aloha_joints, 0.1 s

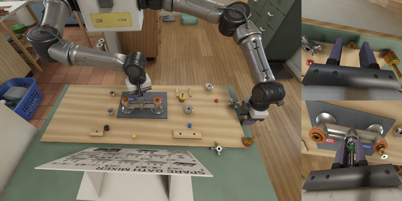R joints 85 -8 -100 78 -93 80 -115, 457 164 974, 0 0 -100, 37 -93 0, 18. L joints 79 63 -108 55 103 -65 79, 514 643 887, -1 0 -100, 100 -1 -1, 40. Torso joints 380. Base. Camera 889 252 1485, -62 -6 -78, -4 100 -5
[1.385, 1.108, -1.890, 0.955, 1.791, -1.134, 1.377, 0.43, 1.491, -0.133, -1.739, 1.363, -1.616, 1.399, -2.010, 0.19, 0.380, 0.000, 0.000, 0.000]

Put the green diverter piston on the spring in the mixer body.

[1.376, 1.103, -1.888, 0.950, 1.793, -1.128, 1.376, 0.43, 1.491, -0.133, -1.739, 1.363, -1.616, 1.400, -2.010, 0.14, 0.380, 0.000, 0.000, 0.000]
